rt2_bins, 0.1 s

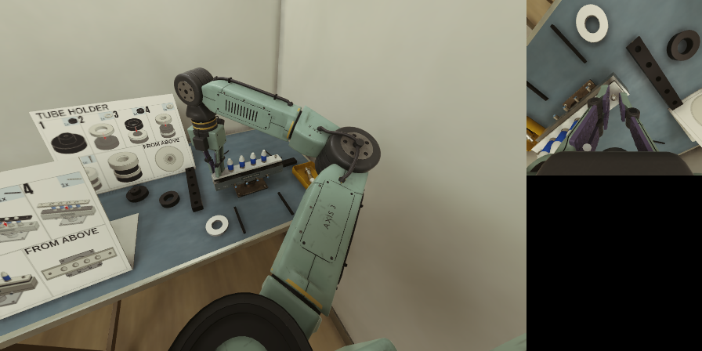R 693 5 122, 0 0 -100, 54 84 0, 15. Base. Head -16 43. Camera 235 -23 493, 70 -20 -68, -28 -96 0

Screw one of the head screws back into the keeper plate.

0 127 128 128 128 128 173 223 128 128 128 128 128
